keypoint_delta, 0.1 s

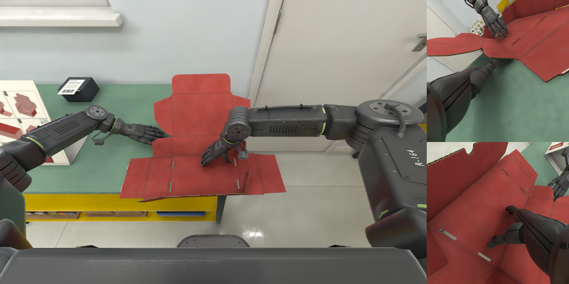R 44 520 281, 36 93 0, -93 36 0, 81, tips 15 24 105, 23 120 82, 6 128 87, -15 122 81, -32 104 71. L -288 560 386, 18 98 -3, -98 18 -11, 24, tips 46 -87 62, 22 -118 84, 4 -129 86, -15 -121 82, -33 -103 72. Base. Head 0 54. Camera 1307, 0 81 58, 100 0 0

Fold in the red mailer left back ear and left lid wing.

R499502500504498500505501499t499500500i500500500m492502496r501500500l500500500 L500500500496501500505499501t500500500i500498497m500499499r500500500 B500500500 E500500
